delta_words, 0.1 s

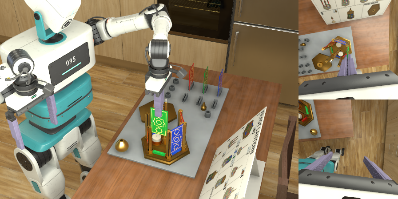R -360 829 917, 0 100 0, -57 0 -82, 128. L 26 880 1073, 0 100 0, -38 0 -92, 2. Base. Camera 1997, -1 61 79, 100 1 0

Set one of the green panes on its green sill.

R right 0 L down 5 open 1 B500500500
